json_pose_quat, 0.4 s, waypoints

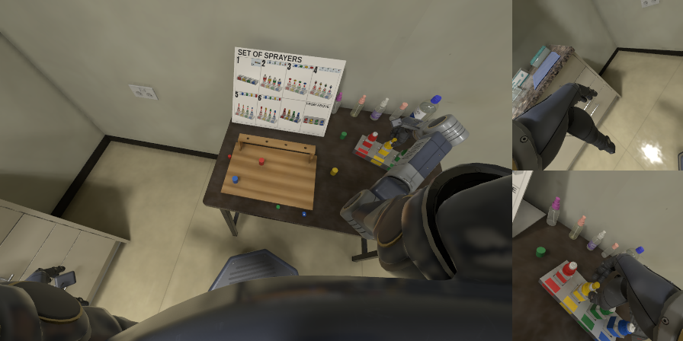R 436 -613 122, 5 -3 -100, 85 -52 6, 24, tips 15 28 125, 23 66 126, 6 66 125, -10 41 64, -22 39 58. L 180 430 165, 0 0 -100, -77 -64 0, 96, tips 15 12 123, 21 -106 124, 4 -106 125, -13 -107 122, -28 -104 102. Base. Camera 95 -15 743, 46 -10 -88, -21 -98 0
{"right": {"position": [0.436, -0.613, 0.122], "rotation": [0.024, 0.871, 0.490, 0.016], "gripper": 0.024, "thumb": [0.015, 0.028, 0.125], "index": [0.023, 0.066, 0.126], "middle": [0.006, 0.066, 0.125], "ring": [-0.010, 0.041, 0.064], "little": [-0.022, 0.039, 0.058]}, "left": {"position": [0.180, 0.430, 0.165], "rotation": [0.001, 0.907, -0.422, 0.000], "gripper": 0.096, "thumb": [0.015, 0.012, 0.123], "index": [0.021, -0.106, 0.124], "middle": [0.004, -0.106, 0.125], "ring": [-0.013, -0.107, 0.122], "little": [-0.028, -0.104, 0.102]}, "base": [0.000, 0.000, 0.000]}

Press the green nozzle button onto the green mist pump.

{"right": {"position": [0.431, -0.595, 0.153], "rotation": [0.024, 0.871, 0.490, 0.015], "thumb": [0.015, 0.027, 0.124], "index": [0.023, 0.065, 0.125], "ring": [-0.010, 0.040, 0.066], "little": [-0.021, 0.039, 0.058]}, "left": {"position": [0.180, 0.430, 0.164]}}
